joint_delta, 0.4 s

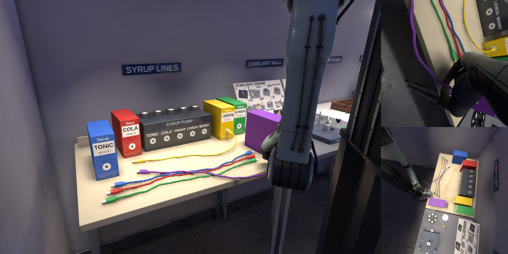R joints 98 -11 116 13 -82 -80, 51 -380 880, -42 -19 -89, 84 -44 -31, 0, tips 22 44 128, 25 66 130, 8 54 76, -14 51 68. Torso joints 767. Base. Camera 193 595 1364, 24 -91 -33, -97 -25 -1

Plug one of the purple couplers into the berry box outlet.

R507552464457437244500t503517491i503484491m500500500r500501499 B500500500
